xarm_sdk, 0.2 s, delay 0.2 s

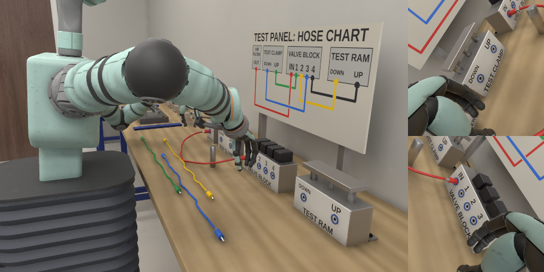R 442 -266 98, 3 -1 -100, 88 48 2, 26, tips 12 20 104, 20 59 105, 5 59 105. L 440 215 96, 3 2 -100, -88 48 -2, 26, tips 13 -20 105, 20 -59 105, 5 -58 105. Base. Camera 70 -1006 411, 32 91 -27, 94 -33 0
right.set_servo_cartesian([441.8, -265.9, 97.7, 178.7, 1.6, 118.6])
right.set_gripper_position(278)
right.move_thumb(12.3, 19.8, 104.2)
right.move_index(19.7, 58.8, 105.3)
right.move_middle(5.4, 58.7, 105.1)
left.set_servo_cartesian([440.3, 215.3, 96.4, -178.8, 1.9, -118.4])
left.set_gripper_position(277)
left.move_thumb(12.8, -19.7, 104.5)
left.move_index(19.9, -58.8, 105.4)
left.move_middle(5.0, -58.3, 105.0)
base.move(0.0, 0.0, 0.0)

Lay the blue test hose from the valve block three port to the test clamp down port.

right.set_servo_cartesian([434.0, -326.0, 94.0, 179.4, 0.8, 101.6])
right.set_gripper_position(276)
right.move_thumb(12.2, 20.0, 104.2)
right.move_index(20.4, 59.1, 104.6)
right.move_middle(5.2, 59.4, 105.1)
left.set_servo_cartesian([432.8, 200.3, 94.5, -179.4, 0.5, -101.8])
left.set_gripper_position(275)
left.move_thumb(13.0, -19.8, 104.5)
left.move_index(20.1, -59.1, 105.7)
